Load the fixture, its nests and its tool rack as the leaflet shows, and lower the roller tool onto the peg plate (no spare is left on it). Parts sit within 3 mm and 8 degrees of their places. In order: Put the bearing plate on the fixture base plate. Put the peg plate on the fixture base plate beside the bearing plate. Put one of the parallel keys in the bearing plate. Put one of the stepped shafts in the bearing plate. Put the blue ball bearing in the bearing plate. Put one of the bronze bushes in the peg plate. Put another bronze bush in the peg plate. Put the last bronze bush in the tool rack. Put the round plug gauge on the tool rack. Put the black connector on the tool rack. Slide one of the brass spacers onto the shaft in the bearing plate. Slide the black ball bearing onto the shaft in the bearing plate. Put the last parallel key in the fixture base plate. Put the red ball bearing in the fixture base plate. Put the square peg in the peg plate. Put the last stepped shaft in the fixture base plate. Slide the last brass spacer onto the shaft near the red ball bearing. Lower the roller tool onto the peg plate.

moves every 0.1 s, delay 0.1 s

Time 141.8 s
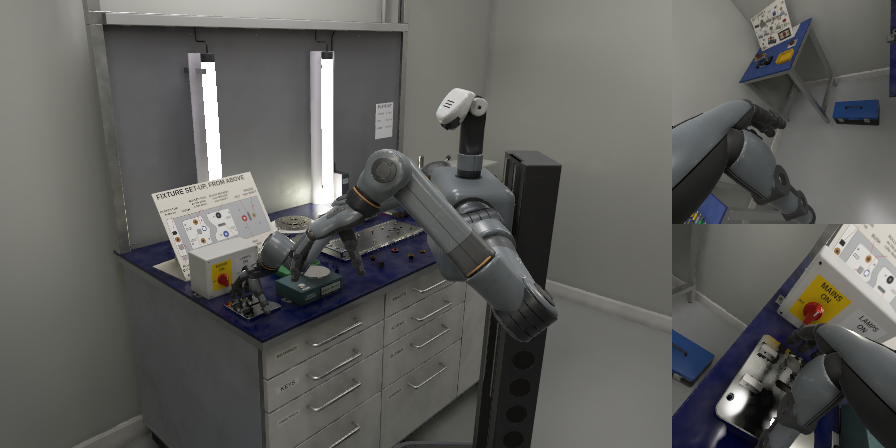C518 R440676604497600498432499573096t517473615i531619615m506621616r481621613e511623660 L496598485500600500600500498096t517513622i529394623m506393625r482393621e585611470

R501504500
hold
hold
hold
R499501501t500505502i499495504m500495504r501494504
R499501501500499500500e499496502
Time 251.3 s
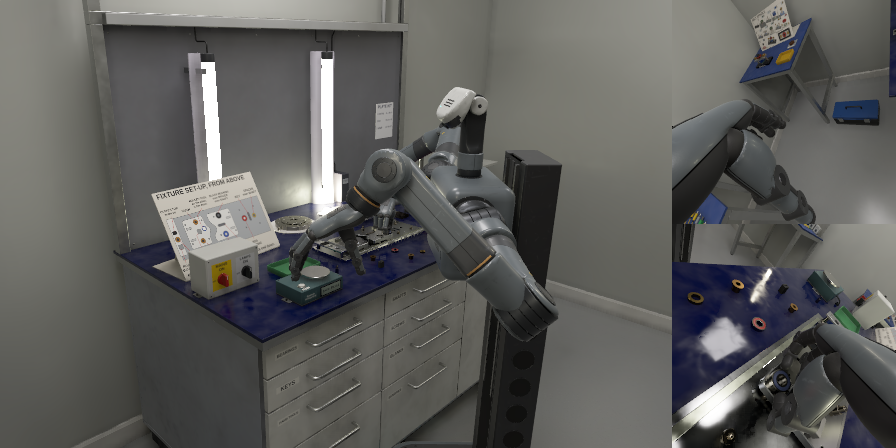C518 R552672745500600500455500411017t517521608i526566609m506544575r487540566e602570716 L496597486500600499600500498096t517513622i529394623m506393625r482393621e585611470

Ri500495500
Ri500495500
Rt500501500i500499500
Rt501505499i500497498m500500499r500500499
Rt501509498i500494496m500500497r500500497
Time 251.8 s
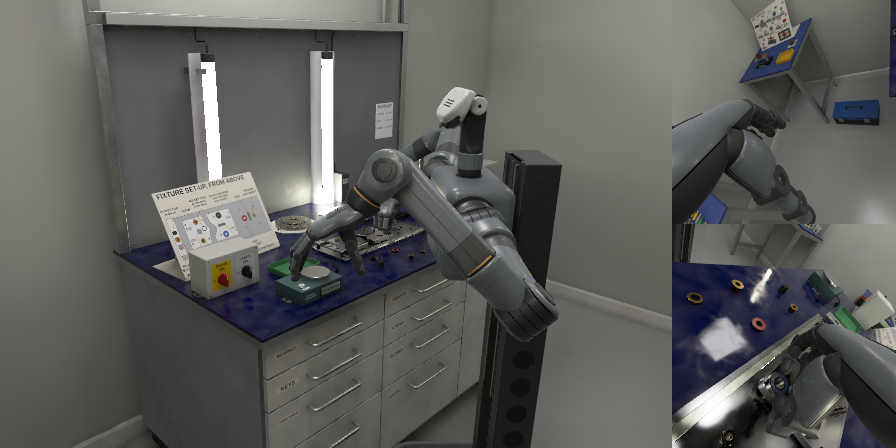C518 R552672745500600500455500411015t517520608i525560609m506544575r487540566e602570716 L496597485500600499600500498096t517513622i529394623m506393625r482393621e585611470

Rt501511496i499490494
R500498499m500500497r500500497
R500495499m500500497r500500497
R499492499m500500497
R499489498m500500497r500500497
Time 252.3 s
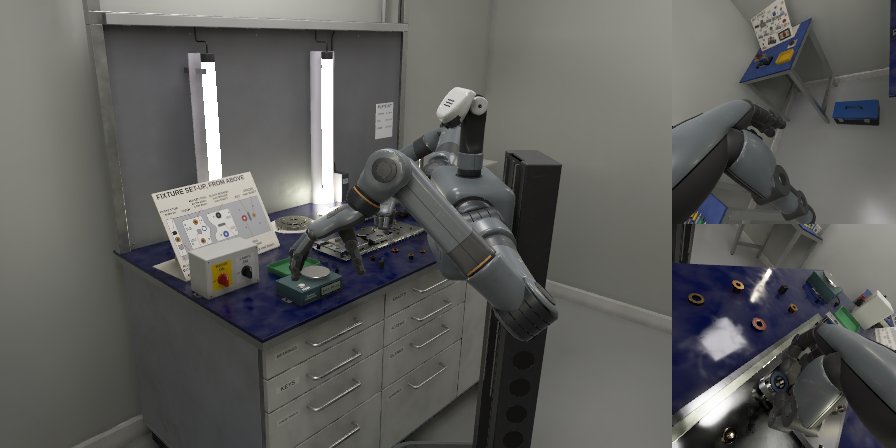C518 R552671745500600500455500411011t517524609i525561609m506544571r487540562e603570716 L496597486500600499600500498096t517513622i529394623m506393625r482393621e585611470

R499487498
R500487499i499490495m500500497r500500497
R501492500
hold
Ri499489494m500500497r500501499
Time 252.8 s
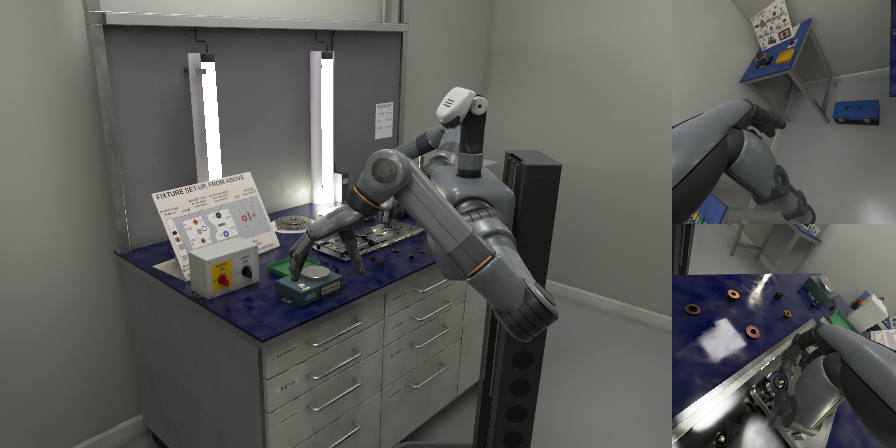C518 R552665745500600500455500411011t517525609i525562609m506544566r487540558e605568714 L496598485500600500600500498096t517513622i529394623m506393625r482393621e585611470

hold
R500499500
R498496498500497500500m500501499r500501499
R497492497501494500500
R495493495501491500500
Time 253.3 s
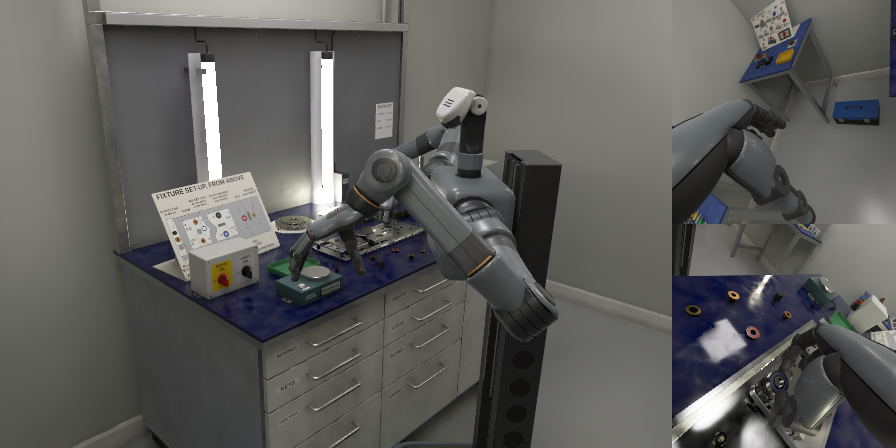C518 R552665745500600500457500410011t517525609i525562610m506544563r487541557e605568714 L496597485500600499600500498096t517513622i529394623m506393625r482393621e585611470

R493496494501489500500
R491499492501487500500
R491500491502485500500
R491501490502484500500
R491501491502484500500
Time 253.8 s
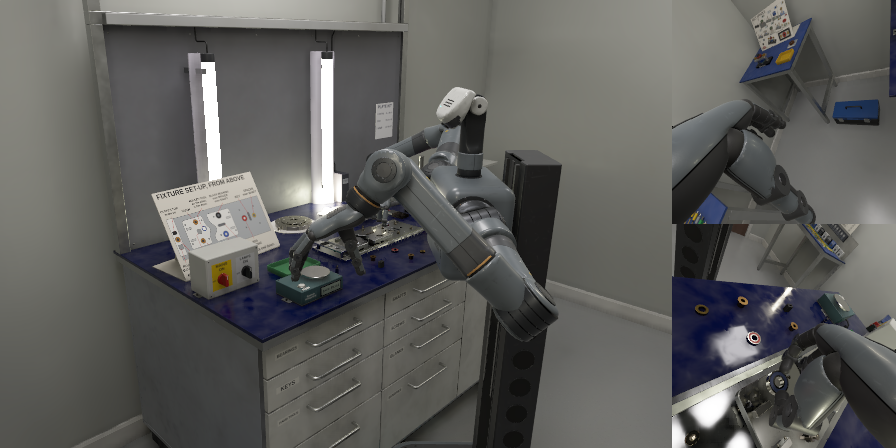C518 R548663741500600502477502403011t517525609i525562610m506545563r487542557e603568715 L496597485500600499600500498096t517513622i529394623m506393625r482393621e585611470

R491503491502485500500
R492506492501488500500
R494508494501491501500
R497508496501493501500
R499505498500496500500
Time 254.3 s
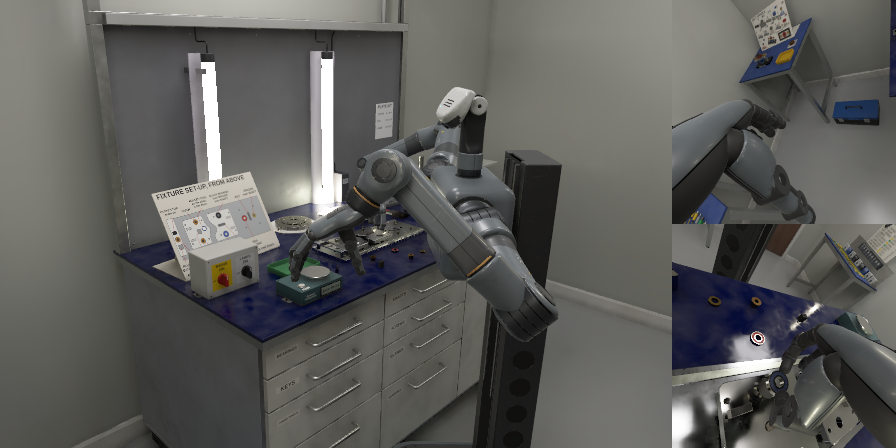C518 R543665737498600505502505400011t517525609i525562610m506545563r487542557e599569717 L496598485500600499600500498096t517513622i529394623m506393625r482393621e585611470

hold
hold
hold
R500505500500500495500
R501510500500500491500
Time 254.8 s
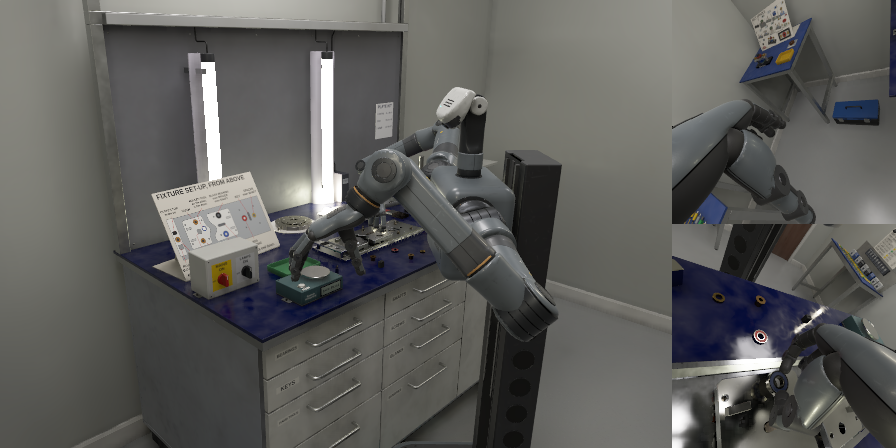C518 R543666737499600505505505400011t517525609i525562610m506545563r487542557e598570717 L496598485500600500600500498096t517513622i529394623m506393625r482393621e585611470

R500511500500500492500
R499508500500500495500
R499505499501500497500
R500504499
R499502499500500500500
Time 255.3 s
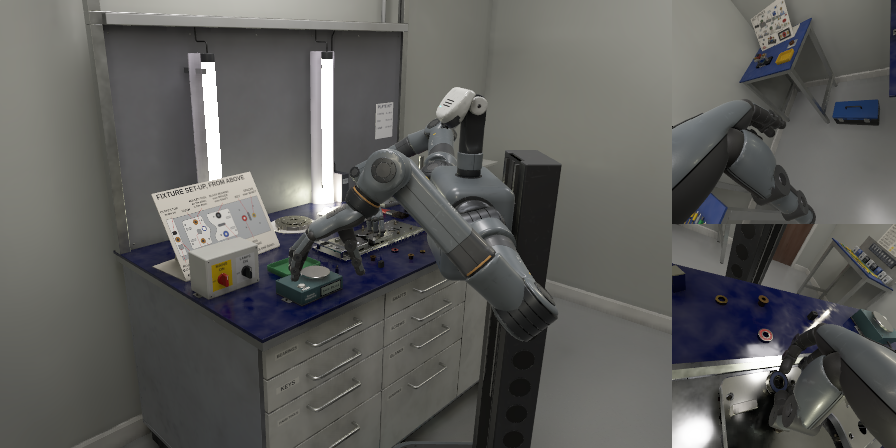C518 R543671737510599505506505400011t517525609i525562610m506545563r487542557e592572719 L496598485500600499600500498096t517513622i529394623m506393625r482393621e585611470

R498501500
R498501500500500502500
R499501500500500504500
R500500500500500506500
R501500500499500506500
